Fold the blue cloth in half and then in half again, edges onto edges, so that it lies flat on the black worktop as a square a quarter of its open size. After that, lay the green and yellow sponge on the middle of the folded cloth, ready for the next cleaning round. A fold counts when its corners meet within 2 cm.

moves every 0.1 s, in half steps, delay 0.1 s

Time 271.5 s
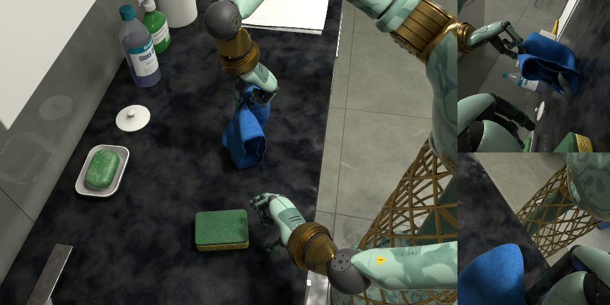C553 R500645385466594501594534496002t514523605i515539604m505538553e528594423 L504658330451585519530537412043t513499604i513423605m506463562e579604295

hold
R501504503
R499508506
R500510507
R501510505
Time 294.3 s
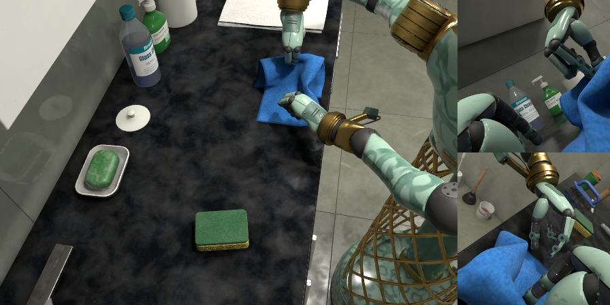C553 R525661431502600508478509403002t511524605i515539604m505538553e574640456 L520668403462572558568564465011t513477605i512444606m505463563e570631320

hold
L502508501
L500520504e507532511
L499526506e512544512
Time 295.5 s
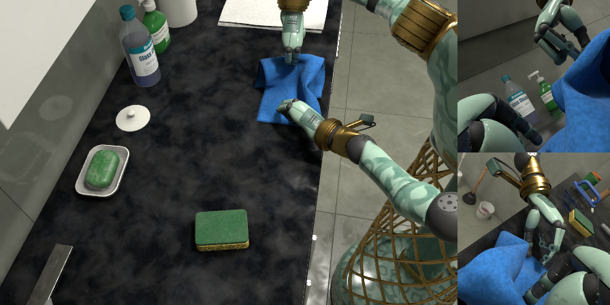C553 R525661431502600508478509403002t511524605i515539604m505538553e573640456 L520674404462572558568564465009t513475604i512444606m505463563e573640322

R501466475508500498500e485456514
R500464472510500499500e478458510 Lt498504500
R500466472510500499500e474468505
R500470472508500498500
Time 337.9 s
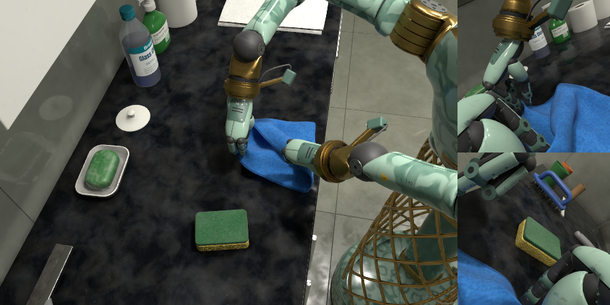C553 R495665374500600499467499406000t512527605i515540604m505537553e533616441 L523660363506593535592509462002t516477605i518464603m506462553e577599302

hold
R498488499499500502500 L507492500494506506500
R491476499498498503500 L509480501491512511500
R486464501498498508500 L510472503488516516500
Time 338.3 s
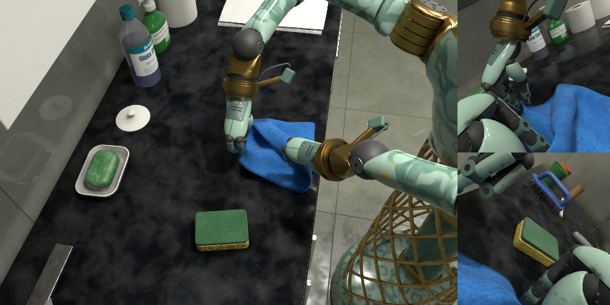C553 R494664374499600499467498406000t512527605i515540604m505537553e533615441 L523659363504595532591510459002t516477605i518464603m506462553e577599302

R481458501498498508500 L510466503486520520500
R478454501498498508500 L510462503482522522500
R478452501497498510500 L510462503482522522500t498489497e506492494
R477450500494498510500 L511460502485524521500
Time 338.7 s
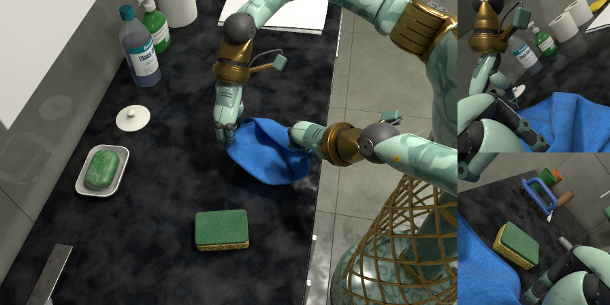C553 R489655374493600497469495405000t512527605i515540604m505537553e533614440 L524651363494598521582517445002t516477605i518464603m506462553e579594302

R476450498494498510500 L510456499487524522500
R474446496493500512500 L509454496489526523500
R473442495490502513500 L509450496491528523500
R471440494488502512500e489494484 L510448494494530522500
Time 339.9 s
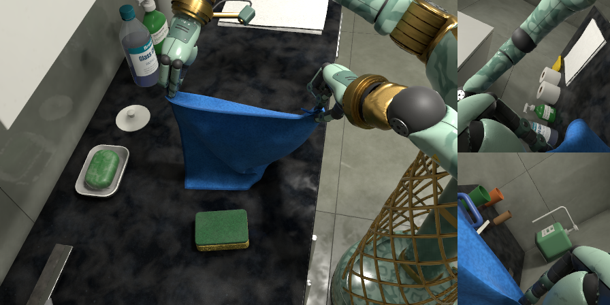C553 R469617370467591476471466411000t512527605i515540604m505537553e529605433 L525617359459589522521532408001t515477605i518464603m506462553e584598291

R488444481492506514500 L503446479501524514500
R490444482490506513500 L503446479501522514500
R490446482491506511500 L502448480501520514500
R491454483494506510500 L505456484500518512500
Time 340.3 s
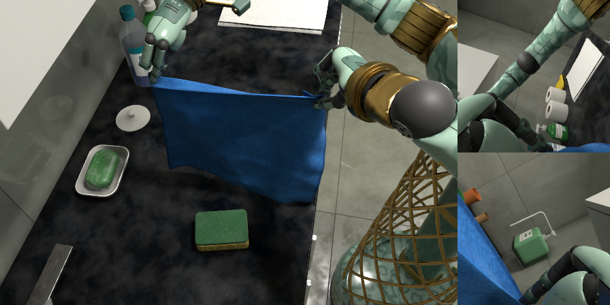C553 R465605366458586471471457415000t512527605i515540604m505537553e528601429 L524604354455584530501534406001t514477605i518464603m506462553e583599292

R495466488495504509500 L504466489499514509500
R500482493497502505500 L504480493500508504500
L505494499
R504500500
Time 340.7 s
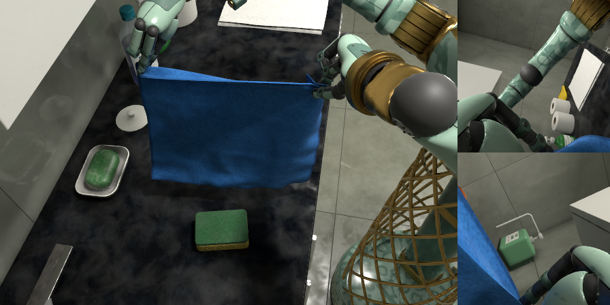C553 R463598363453583470471453417000t512527605i515540604m505537553e528598426 L524598352453582535491534407000t512476604i518464603m506462553e582597295

hold
hold
hold
hold
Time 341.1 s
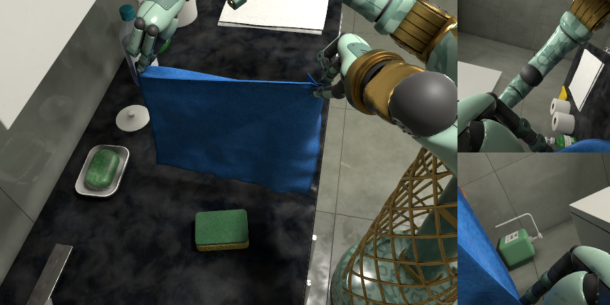C553 R463598363453583470471453417000t512527605i515540604m505537553e528598426 L524598352453581535491534407000t512476604i518465603m506462553e582597295

hold
hold
hold
hold
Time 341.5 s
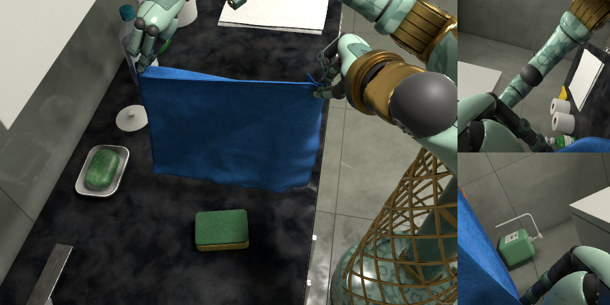C553 R463598363453583470471453417000t512527605i515540604m505537553e528598426 L524598352453581535491534407000t512476604i518465603m506462553e582597295

hold
hold
hold
hold
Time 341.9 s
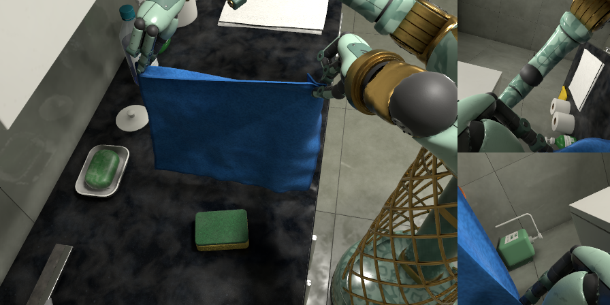C553 R463598363453583470471453417000t512527605i515540604m505537553e528598426 L524598352453581535491534407000t512476604i518465603m506462553e582597295

hold
hold
hold
hold
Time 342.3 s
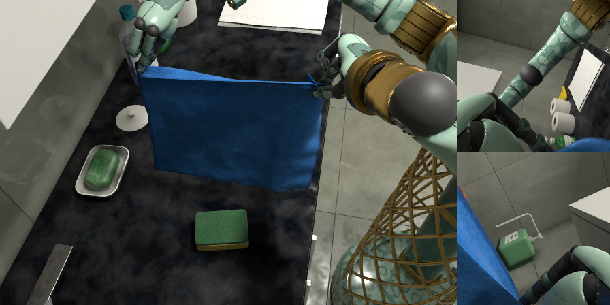C553 R463598363453583470471453417000t512527605i515540604m505537553e528598426 L524598352453581535491534407000t512476604i518465603m506462553e582597295

hold
hold
hold
hold
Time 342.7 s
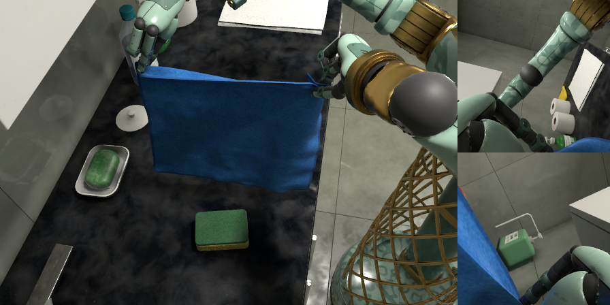C553 R463598363453583470471453417000t512527605i515540604m505537553e528598426 L524598352453581535491534407000t512476604i518465603m506462553e582597295

hold
hold
hold
hold
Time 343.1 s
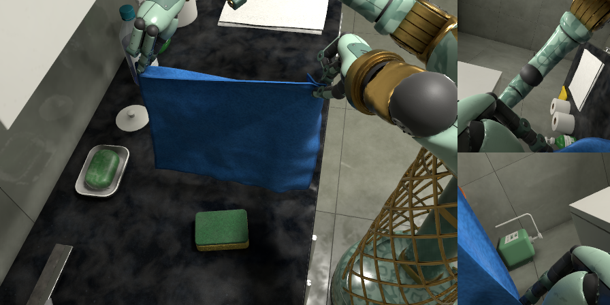C553 R463598363453583470471453417000t512527605i515540604m505537553e528598426 L524598352453581535491534407000t512476604i518465603m506462553e582597295

hold
hold
hold
hold
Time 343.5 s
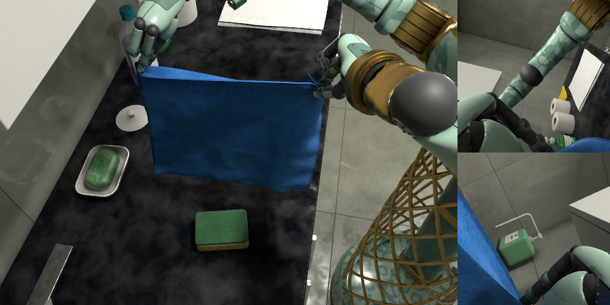C553 R463598363453583470471453417000t512527605i515540604m505537553e528598426 L524598352453581535491534407000t512476604i518465603m506462553e582597295

hold
hold
hold
hold
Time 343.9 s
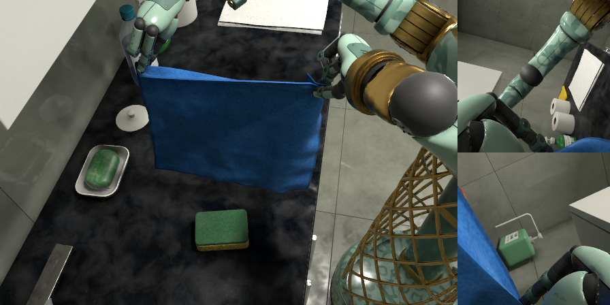C553 R463598363453583470471453417000t512527605i515540604m505537553e528598426 L524598352453581535491534407000t512476604i518465603m506462553e582597295

R504518505503500499500 L509516505497500501500e493516500
R503534511505500499500 L510532511497502501500
R502542517506500497500 L510538515497504501500
R504542521509498496500 L511540520495504501500
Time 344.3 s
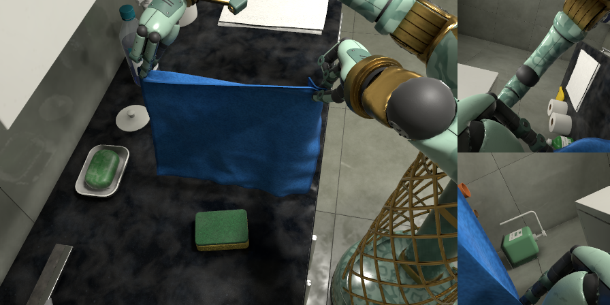C553 R463603365454584472470455416000t512527605i515540604m505537553e528599427 L525602354453582534489533406000t511476604i518465603m506462553e581599294

R506540529509498496500 L515538530494504503500
R508538535510496494500 L516536535494502503500
R510536538511496493500 L519534539495502501500
R511534541511496493500 L518534541496502502500
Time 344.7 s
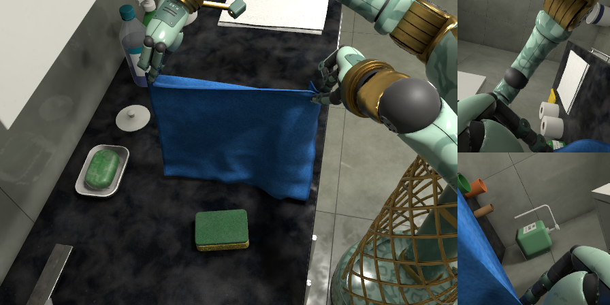C553 R463611372458587477471462412000t512527605i515539604m505537553e529602431 L526610361453582532486529405000t510476604i518465603m506462553e580602294

R511534541511494493500 L517534542496502502500
R512536539511494493500 L517534542
R511536541512494491500 L518534541499500502500
R513534540512494491500 L518536541
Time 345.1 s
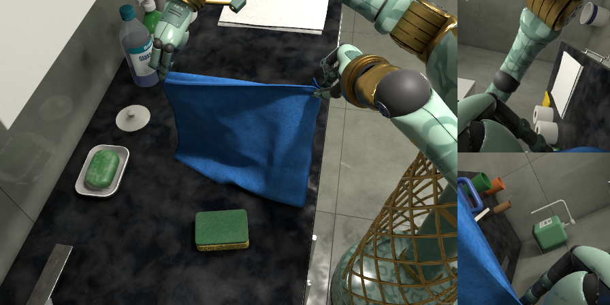C553 R465618381463591482472471409000t512527605i515539604m505537553e530605434 L528617370452582531484526405000t510476604i518465603m506462553e579603296

R513534540510494492500 L518536541
R513534538510496492500 L516534540t504490498e486512520
R512536535510496492500 L515534537e485514521
R510534534507496492500 L516534532
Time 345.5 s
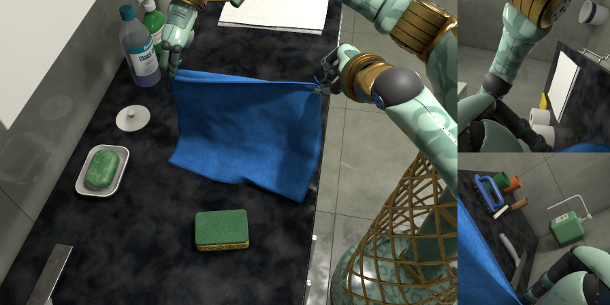C553 R467625389470594487474479406000t512527605i515539604m505537553e531607437 L530624378451582530484526405000t510476604i518465603m506462553e577604299

R511534532506498494500 L517534531
R512532530506498494500 L517532531
R512530528506498494500 L515530530
R509526524506498494500 L514526524
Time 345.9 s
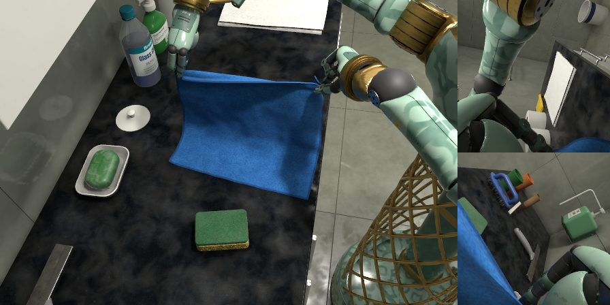C553 R468632396474596490475484405000t512527605i515539604m505537553e533609439 L532631385451582530484526405000t509475604i518465603m506462553e575604302

R508516514 L511516513
R507506504
hold
hold
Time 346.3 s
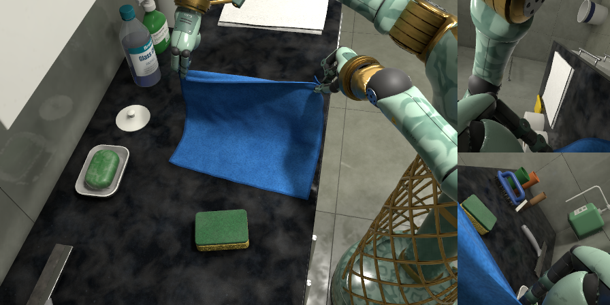C553 R469635399476597492475486404000t512527605i515539604m505537553e533610440 L532634388451582530484526405000t509475604i518465603m506462553e574604304

L509502501
hold
hold
hold
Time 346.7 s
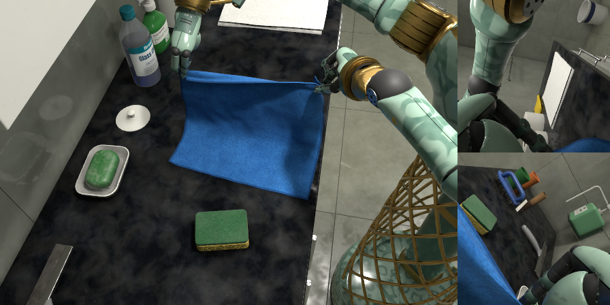C553 R469635399476597492475486404000t512527605i515539604m505537553e533610440 L532634388451582531484526405000t509475604i518465603m506462553e574604304

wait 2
R508512507 L509506501
R510522515503502499500 L511512504500502500500
R511528520 L512514507
R510528522503502499500 L510514506500502500500
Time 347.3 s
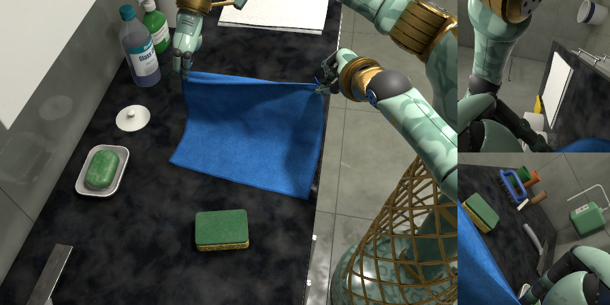C553 R470638400477597493474487404000t512527605i515539604m505537553e534611441 L533635388451582531483526405000t509475604i518465603m506462553e574605305

R511528520504504500500 L511514504
R511530520505504499500 L511514504501502498500
R511532516505504499500 L511516502501504498500
R508534510505504499500 L509518496501504498500
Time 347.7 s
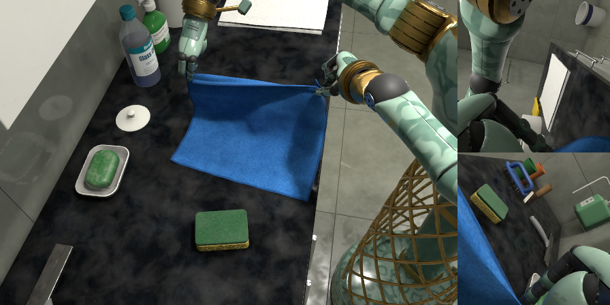C553 R471644405477597496472489405000t512527605i515539604m505537553e537614444 L533638390452582532482526405000t509475604i518465603m506462553e573606305

R501532494508502498500 L505522484502502497500
R496532479511502497500 L500528472506504494500
R493530468511502497500 L497528466506504494500
R492528465508502498500 L496528463506502494500
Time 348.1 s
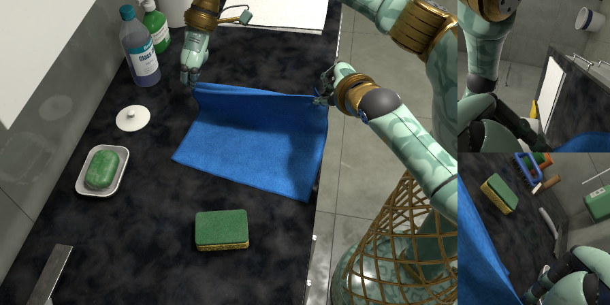C553 R471651405479598502469495405000t512527605i515539604m505537553e536615444 L532643387455582535480528406000t509475604i518465603m506462553e573613303

R493528468507502500500 L495530465506502494500
R495528474503502502500 L496530467506502494500
R496528475e482510483 L498530468505500496500
R496528475501500503500 L498530468505500496500
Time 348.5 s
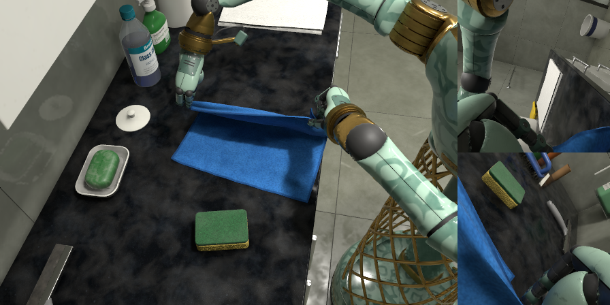C553 R468657398479598507468500405000t512527605i515539604m505537553e533614440 L530649380459582539479534408000t508475604i518465603m506462553e575622298

R495528476502502504500 L497528470505500496500t505491498
R496522479 L497524473505500496500
R499514486 L503514483
hold
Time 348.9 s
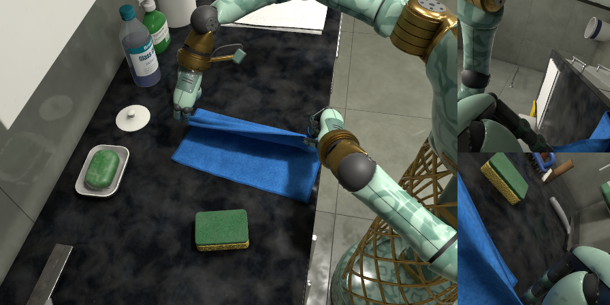C553 R466662393478597508467500406000t512527605i515539604m505537553e530615437 L528655374461582543480538410000t508474604i518465603m506462553e577629296

hold
hold
R503506495 L503510490
R502512489 L500522479501500498500
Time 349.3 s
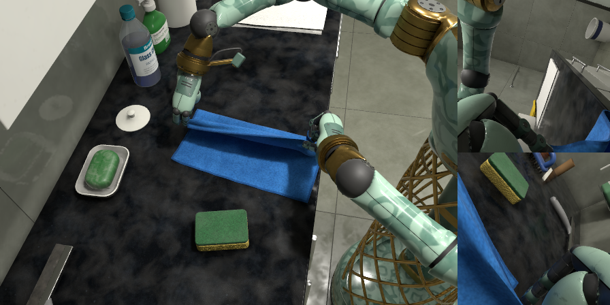C553 R466663392478597508467500406000t512527605i515539604m505537553e530615437 L528655373461582543480538410000t508474604i518465603m506462553e577630296

R499516486 L499526474503500499500
R499516486 L499526474503500499500e509530501
R501516487 L499526474
R501516487 L501526475501500498500
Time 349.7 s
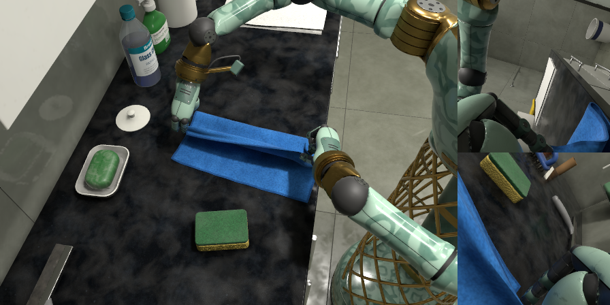C553 R465666389478597508467500406000t512527605i515539604m505537553e528616434 L526660368461581544480539410000t508474604i518465603m506462553e579634295

R502514489 L501524478503500499500
R502512492 L500524479
R501512494 L500524479501498498500
R501512494 L502524480
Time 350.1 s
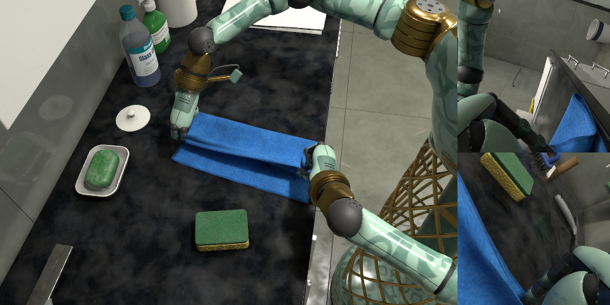C553 R464669387478597508467500406000t512527605i515539604m505537553e527616432 L525665364462580546480541411000t508474604i518465603m506462553e581638295

R503510495 L502524480501500498500
R503510495 L502522480
R503510495 L503522483
R504508498 L502520485500500500500t506492498
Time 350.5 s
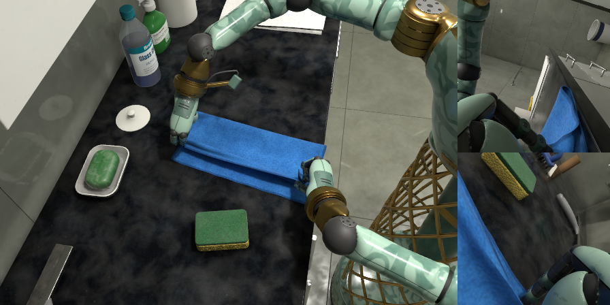C553 R464671385478597508467500406000t512527605i515539604m505537553e526617431 L524670360462580547480542412000t507473604i518465603m506462553e582641295

R504504500 L504512489
R504502500 L507504495
hold
hold
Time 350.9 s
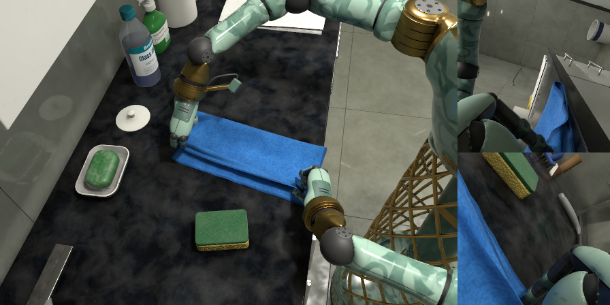C553 R464673385478597508467500406000t512527605i515539604m505537553e526617430 L523673358462580547480543412000t507473604i518465603m506462553e582642295

hold
Rt501506498i500499499m500500502 Lt506498499i497498500m500501502
Rt501495500i499514502m500500505 Lt506507501i497486503m500500505
Rt500487500i498525501m500501506 Lt506513501i497472503m500501508
Rt500486500i498527501m500500505 Lt504513501i496472502m500501507
Rt500490500i499517498m500500504 Lt501509500i497480499m500500505
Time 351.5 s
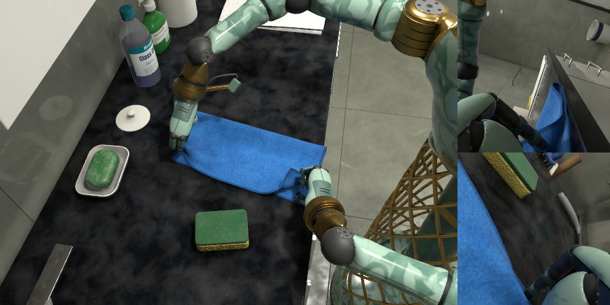C553 R463673385477597508467500406014t513519605i513554607m505538558e526617430 L523673358463580547480543412013t512481604i515448607m506463559e582642295

Rt500496500m500500502 Lt500504500m500500502
Rm500499502 L504500500i500497499
hold
hold
R504496500 L505498499
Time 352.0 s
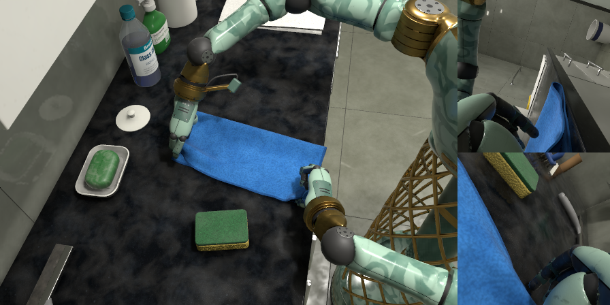C553 R463673385478597508467500406026t513513605i513566605m505537562e526617430 L523673358463580547480542412026t513487605i513435605m506463562e582642295

R504486500 L506488494
R507476500 L505476487
R509468501 L508468482497498501500
R507464504498500499500 L509464480496496500500
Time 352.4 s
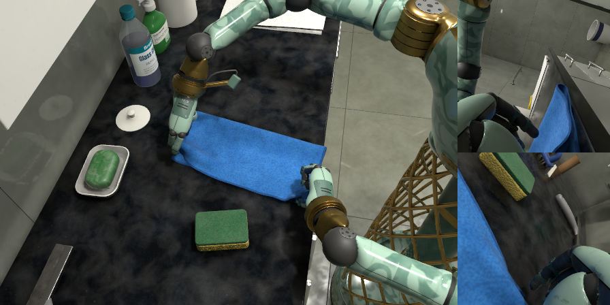C553 R464670385478597508467500406026t513513605i513566605m505537562e526616431 L524670356463580547480542411026t513487605i513434605m506463562e583641294

R509460508498500496500 L510462476491494499500
R511456513497500494500 L508458470487492499500e502468480
R511454516498500492500 L508456467485492498500
R512456519496500491500 L506456466485490498500
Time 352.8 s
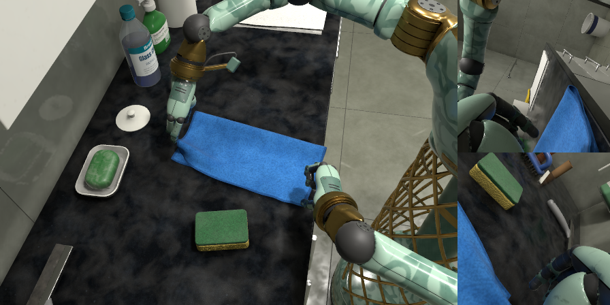C553 R465661388481598506467500406026t513513605i513566605m505536562e527614432 L525661350461584538485535408026t513487605i513434605m506463562e584635288

R511464516498500492500 L506464471485492498500
R510472511499500495500 L505474480489494498500
R507484504499500497500 L506486490
hold
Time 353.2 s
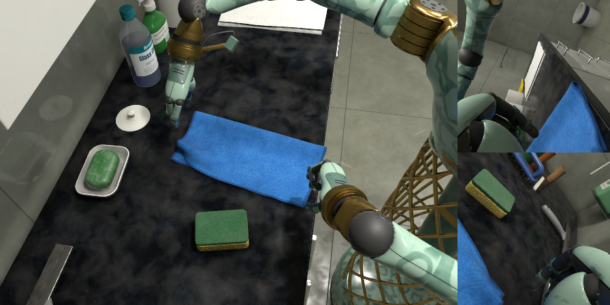C553 R466654390486599504467500406026t513513605i513566605m505536562e528612433 L525654344460588528491527404026t513487605i513434605m506463562e585626284

L503500499499500502500
hold
L504500500
hold
hold
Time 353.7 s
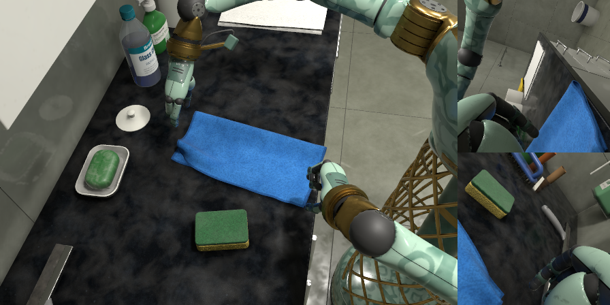C553 R466654390487599505467500406026t513513605i513566605m505536562e528612433 L525654344460587527491526404026t513487605i513434605m506463562e586626284

hold
R507498500
hold
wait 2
R503516490t500503499i500499500
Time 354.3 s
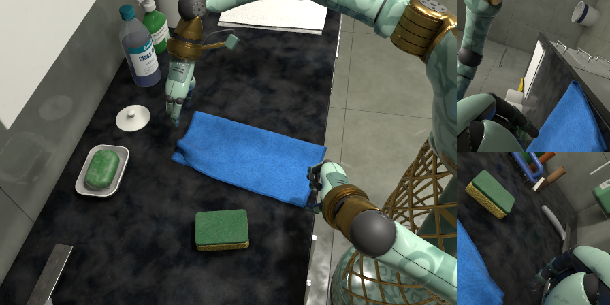C553 R466654391486599505467500406026t513513605i513566605m505536562e528612433 L525654344460587527491526404026t513487605i513434605m506463562e586626284

R503532483t500507499i500494500m500500499
R501544478t500502500i500499500m500500501
R500548477t500505500i500495500m500500499
R503546483t500499500i500500501m500500501
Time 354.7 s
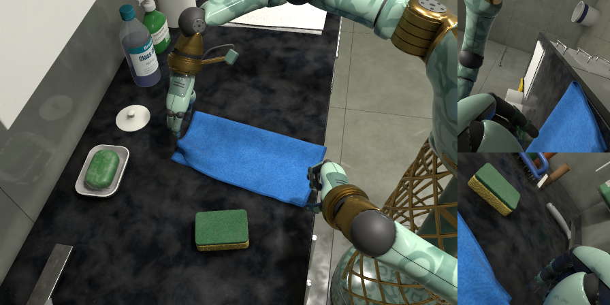C553 R465661387487599505467500406020t513517604i513563605m505536562e527613431 L525654344460587527491526404026t513487605i513434605m506463562e586626284

R505540491t500499500
R506534497i500501500
R505528499
R504516500
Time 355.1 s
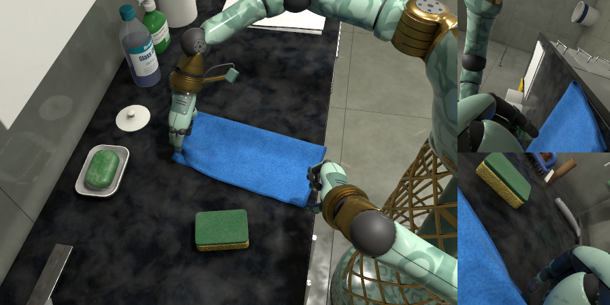C553 R465670385487599505467500406020t513517604i513563606m505536563e525616430 L525654344460587527491526404026t513487605i513434605m506463562e586626284

R504504500
hold
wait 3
Rt500505500i500495500
hold
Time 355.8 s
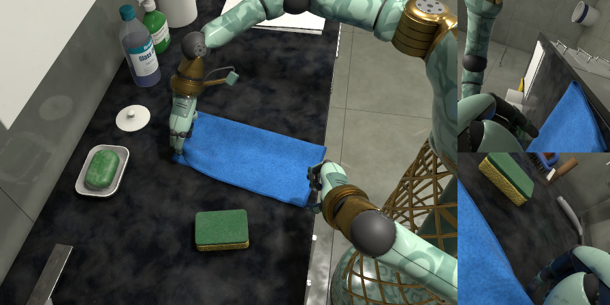C553 R465671385486599505467500406021t513516604i513563605m505536563e525617429 L525654344460587527491526404026t513487605i513434605m506463562e586626284

Ri500495500
Rt500504500i500495500
Ri500495500
Rt500503500i500495500
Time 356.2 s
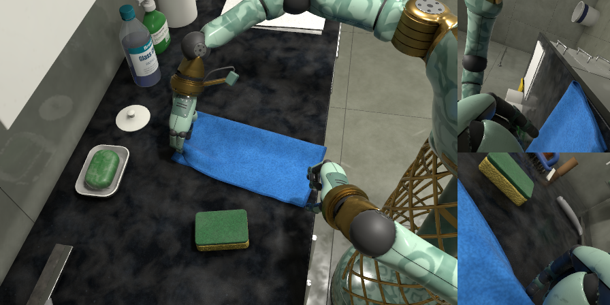C553 R465671385486599505467500406013t513521604i513557605m505536563e525617429 L525654344460587527491526404026t513487605i513434605m506463562e586626284

Rt500504500i501494500
Ri501494500
Rt500504500i501494500
Rt499504500i500494500
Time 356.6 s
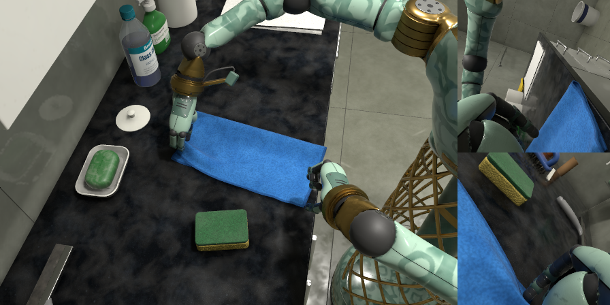C553 R465671385486599505467500406005t513525604i513551606m505536563e525617429 L525654344460587527491526404026t513487605i513434605m506463562e586626284

Rt499504500i500494500
Rt500504500i501494499
Rt500504500i501494498
Rt500505500i501494498
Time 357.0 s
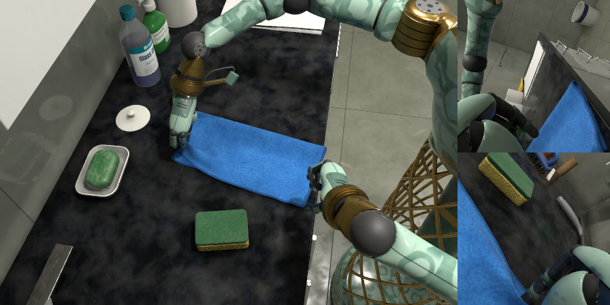C553 R465671385486599505467500406000t512529605i514544606m505536563e525617429 L525654344460587527491526404026t513487605i513434605m506463562e586626284

Rt500506500
Ri500497499
Rt501507498i501495499m500500499
Rt502511496i502489496m500500497
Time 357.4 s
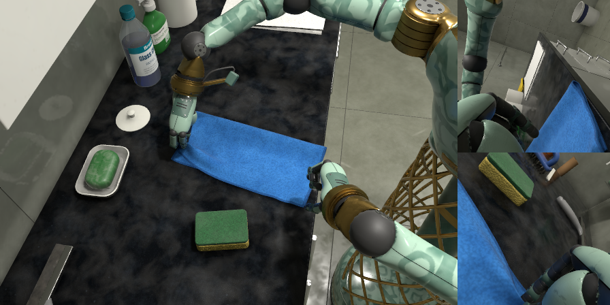C553 R465671385486599505467500406000t512531606i514545606m505536563e525617429 L525654344460587527491526404026t513487605i513434605m506463562e586626284

Rt501513495i502487495
Rm500500497
Rt501513496m500500497
hold
Rm500500497
hold
